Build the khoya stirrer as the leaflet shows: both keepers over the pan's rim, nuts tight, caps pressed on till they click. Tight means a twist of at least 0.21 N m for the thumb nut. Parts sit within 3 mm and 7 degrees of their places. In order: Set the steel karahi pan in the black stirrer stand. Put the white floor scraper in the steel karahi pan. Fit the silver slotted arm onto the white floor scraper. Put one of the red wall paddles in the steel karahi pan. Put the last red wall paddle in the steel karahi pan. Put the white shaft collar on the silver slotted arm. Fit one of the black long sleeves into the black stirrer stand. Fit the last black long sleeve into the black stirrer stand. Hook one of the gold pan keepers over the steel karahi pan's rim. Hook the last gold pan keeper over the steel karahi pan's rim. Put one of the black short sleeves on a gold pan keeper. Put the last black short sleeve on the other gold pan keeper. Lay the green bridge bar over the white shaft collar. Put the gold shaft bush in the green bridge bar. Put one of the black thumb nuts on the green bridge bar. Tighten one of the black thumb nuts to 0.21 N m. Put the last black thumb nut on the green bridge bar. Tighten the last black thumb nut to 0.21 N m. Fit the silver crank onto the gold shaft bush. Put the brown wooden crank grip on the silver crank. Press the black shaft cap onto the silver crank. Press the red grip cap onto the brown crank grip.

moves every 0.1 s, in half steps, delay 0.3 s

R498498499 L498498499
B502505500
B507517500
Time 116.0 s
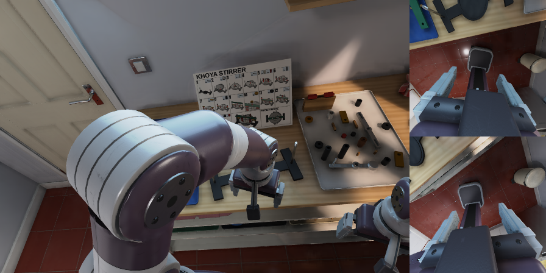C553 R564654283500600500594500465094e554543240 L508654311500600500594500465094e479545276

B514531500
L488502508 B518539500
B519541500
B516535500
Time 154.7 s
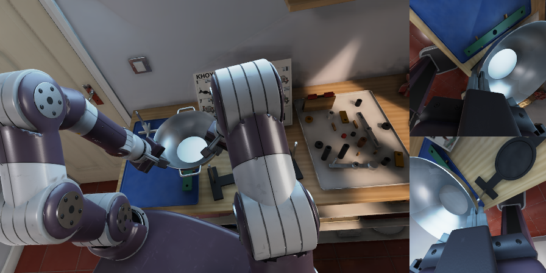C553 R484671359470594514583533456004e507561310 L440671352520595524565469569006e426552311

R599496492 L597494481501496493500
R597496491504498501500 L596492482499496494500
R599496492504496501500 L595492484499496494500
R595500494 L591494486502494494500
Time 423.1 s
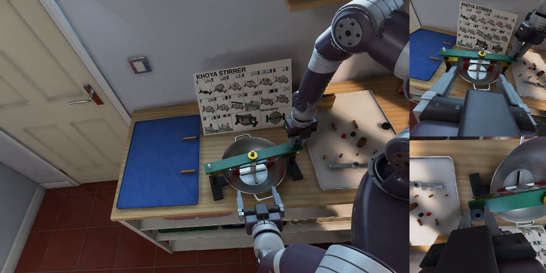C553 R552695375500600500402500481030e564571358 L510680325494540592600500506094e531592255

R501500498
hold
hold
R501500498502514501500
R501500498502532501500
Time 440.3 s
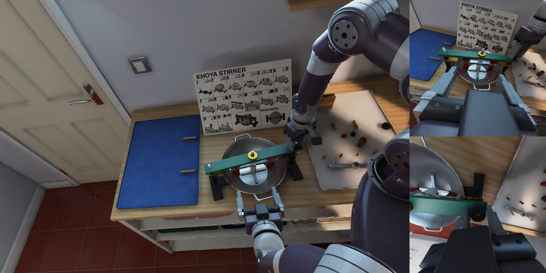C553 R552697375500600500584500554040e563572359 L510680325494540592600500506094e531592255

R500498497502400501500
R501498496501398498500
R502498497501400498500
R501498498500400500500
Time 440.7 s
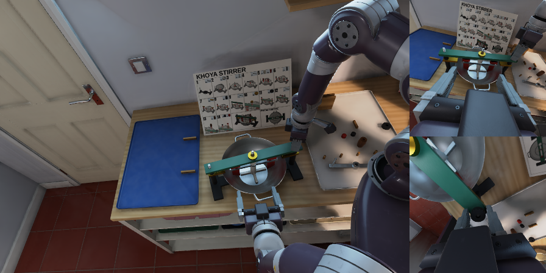C553 R552697375499600500524500597040e563572359 L510680325494540592600500506094e531592255

R501498498500400500500
R502498497500400500500
R502498497500400500500
R502496497502400501500
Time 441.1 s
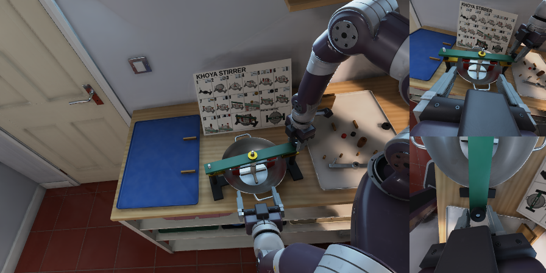C553 R552697375500600500452500588040e563572359 L510680325494540592600500506094e531592255

R502498497502400501500
R501498498500404500500
R500498497500420500500
R500498497500442500500
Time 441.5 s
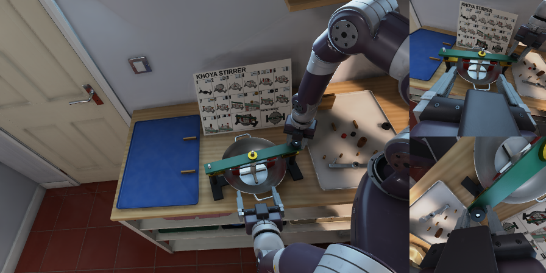C553 R552697375500600500405500531040e563572359 L510680325494540592600500506094e531592255

R502498497500470500500
hold
hold
R501498498502500501500
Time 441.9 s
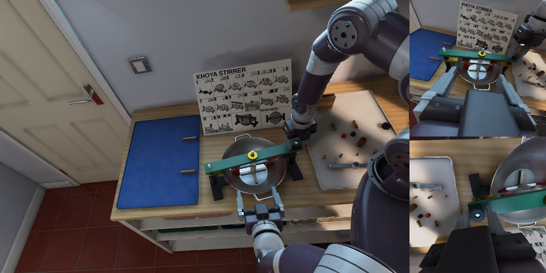C553 R552697375500600500402500479040e562572359 L510680325494540592600500506094e531592255

hold
hold
R501496496500500500493
hold
R502498497500500500493
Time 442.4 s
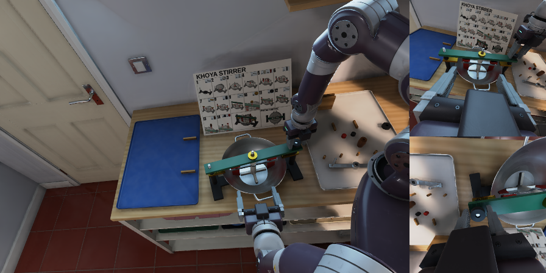C553 R552697375500600500403500477040e563572359 L510680325494540592600500506094e531592255

hold
hold
hold
R501498498500500500493
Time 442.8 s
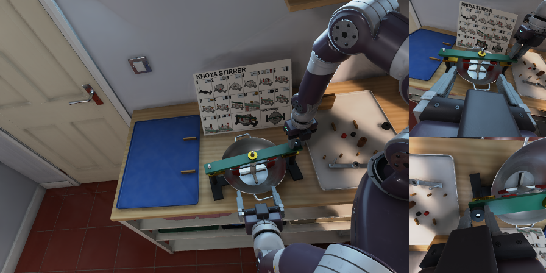C553 R552697375500600500403500477031e563572359 L510680325494540592600500506094e531592255

R501498498500500500504
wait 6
R500498500
hold
hold
R500500500500518500500
R501500498500540500500
R501500498500562500500
R501500498500580500500
R501500498500588500500
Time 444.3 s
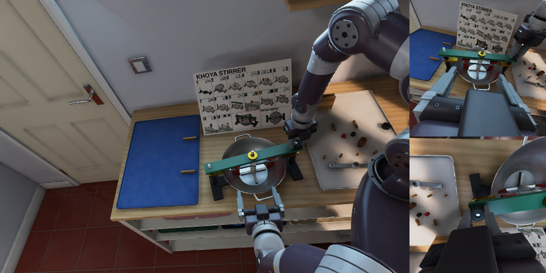C553 R552697375500600500402500482030e563572359 L510680325494540592600500506094e531592255

R501498498500590500500
R501498498500588500500
R500498497500588500500
R500498497500588500500
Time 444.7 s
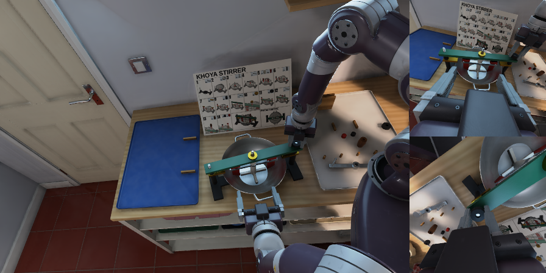C553 R552697375500600500407500536030e563572359 L510680325494540592600500506094e531592255

R500498497500588500500
R501498498500588500500
R501498498500588500500
R501498498500590500500
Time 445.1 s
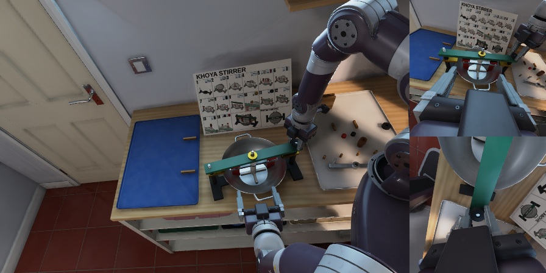C553 R552697375500600500448500585030e562572359 L510680325494540592600500506094e531592255

R501500498500590500500
R501500498500588500500
R501500498500588500500
R501500498500588500500
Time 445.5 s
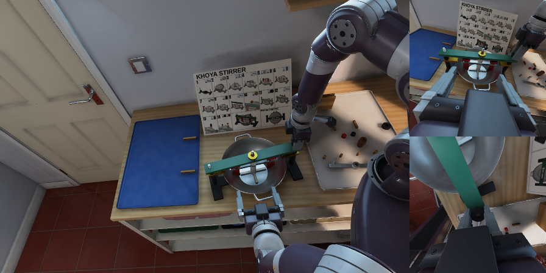C553 R552697375500600500512500599030e562572360 L510680325494540592600500506094e531592255

R501500498500588500500
R501500498500588500500
R501500498500590500500
R501500498502590501500
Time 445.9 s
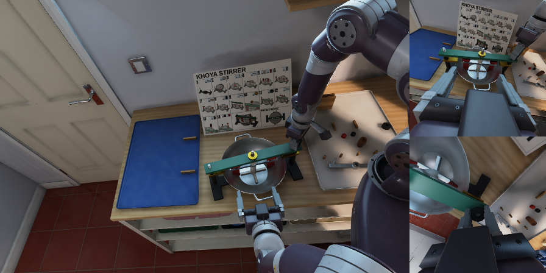C553 R552697375500600500570500571030e562572360 L510680325494540592600500506094e531592255

R501498498502588501500
R501500498500588500500
R501500498499588502500
R501500498502590501500
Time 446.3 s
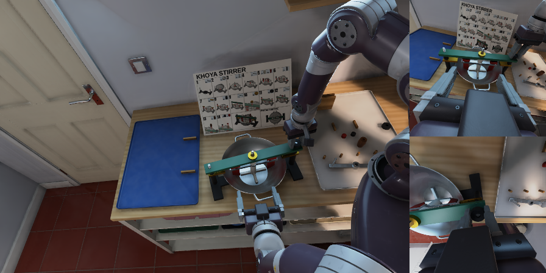C553 R552697375500600500599500513030e562572359 L510680325494540592600500506094e531592255

R501500498502590501500
R501500498500588500500
R500500500500588500500
R500500500500588500500
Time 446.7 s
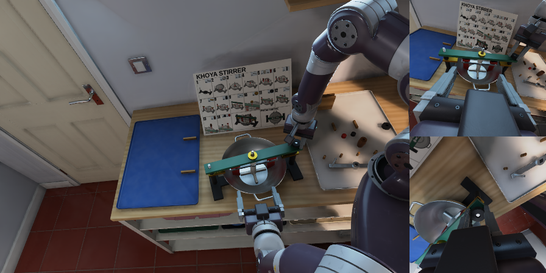C553 R552697375500600500586500449030e562572359 L510680325494540592600500506094e531592255

R500500500502588501500
R501500498502588501500
R501500498502588501500
R500500500500588500500
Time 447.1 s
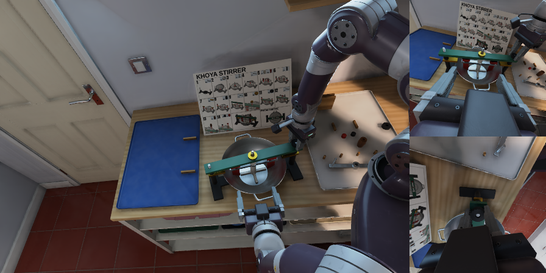C553 R552697375500600500537500407030e562572359 L510680325494540592600500506094e531592255

R500500500500586500500
R500500500502570501500
R500500500502552501500
R500500500500528500500
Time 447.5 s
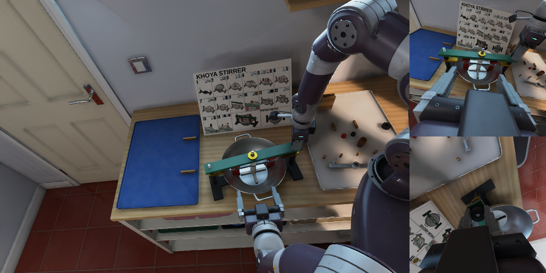C553 R552697375500600500473500404030e562572359 L510680325494540592600500506094e531592255

hold
hold
R500500500502500501514
R500500500502500501510
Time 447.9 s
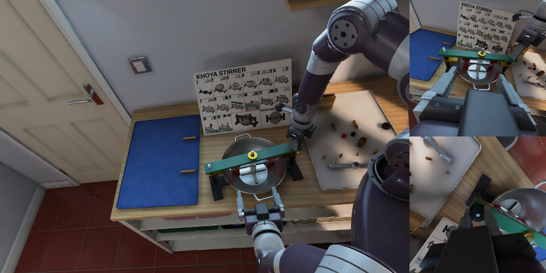C553 R552697375500600500437500422030e562572360 L510680325494540592600500506094e531592255

hold
hold
hold
hold
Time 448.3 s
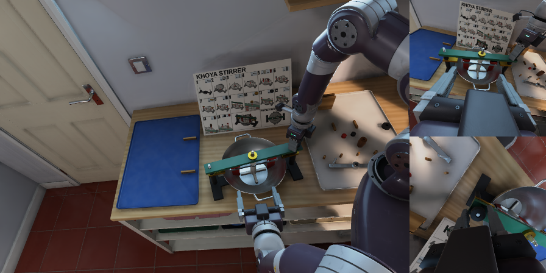C553 R552697375500600500437500423044e562572360 L510680325494540592600500506094e531592255

hold
hold
R501496496
hold
R502498497
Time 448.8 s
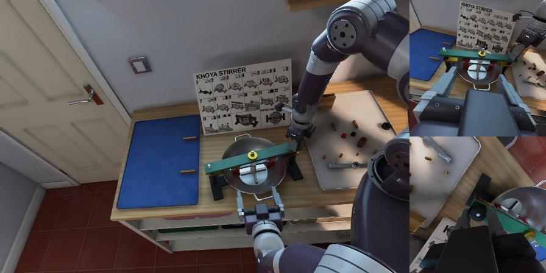C553 R552697375500600500437500422040e562572360 L510680325494540592600500506094e531592255

hold
hold
R501498498500478500500
R500498497500454500500
R501498496501430498500
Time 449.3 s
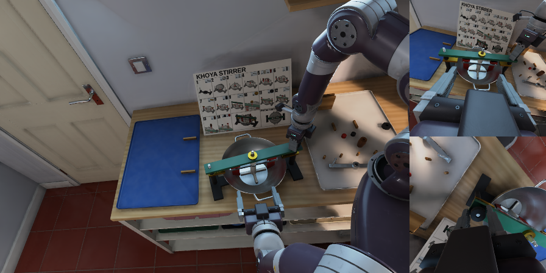C553 R552697375500600500437500422040e562572359 L510680325494540592600500506094e531592255

R502496497501410498500
R502496497500402500500
R501498496500400500500
R500498497500400500500
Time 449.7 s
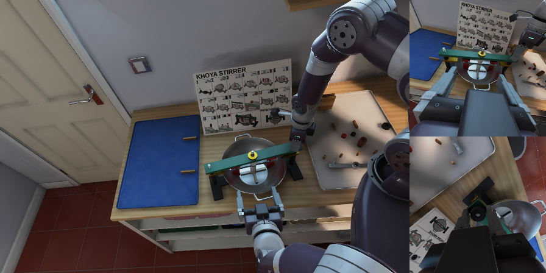C553 R552697375500600500472501404040e562572359 L510680325494540592600500506094e531592255

R501498498500398500500
R501498498500400500500
R501498498500400500500
R502498497500400500500
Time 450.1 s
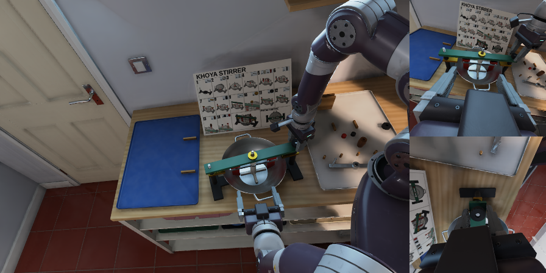C553 R552697375500600500545500411040e562572359 L510680325494540592600500506094e531592255

R502498497500400500500
R501498496500400500500
R501498496500400500500
R502498497500400500500
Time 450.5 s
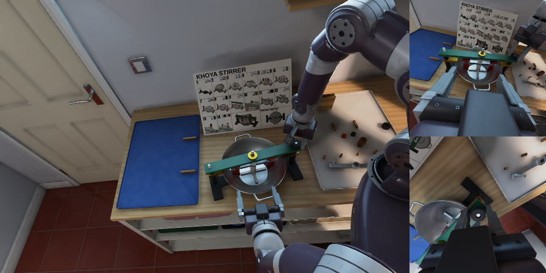C553 R552697375500600500594500465040e562572360 L510680325494540592600500506094e531592255

R502498497500400500500
R501496496500400500500
R500496497501400498500
R501498498501400498500
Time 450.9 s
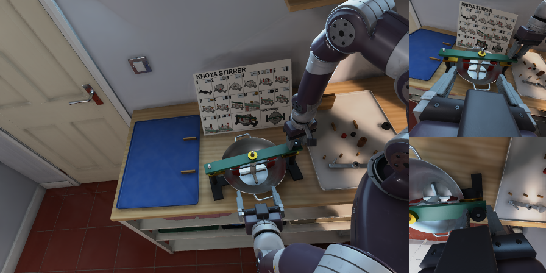C553 R552697375500600500592500538040e562572360 L510680325494540592600500506094e531592255

R501498498500400500500
R502498497500400500500
R502498497500400500500
R501496498500400500500
